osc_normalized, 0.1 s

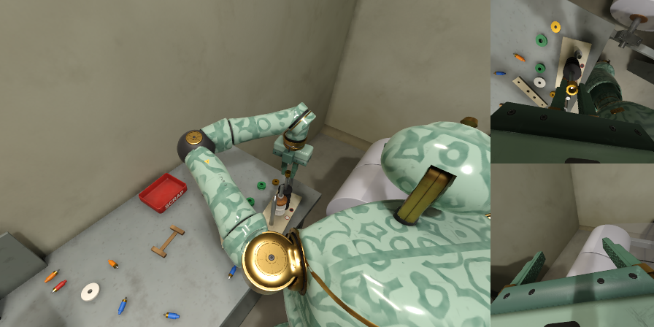R 520 -342 1007, 92 -20 -34, -21 -98 2, 110. L 448 104 997, 0 1 -100, -60 -80 0, 21. Base. Camera -115 312 1594, 72 -8 -69, -11 -99 1

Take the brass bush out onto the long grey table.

[0.000, 0.000, 0.000, 0.000, 0.000, 0.000, -1.00, 0.005, 0.004, 0.030, 0.000, 0.000, 0.000, 1.00, 0.000, 0.000, 0.000]
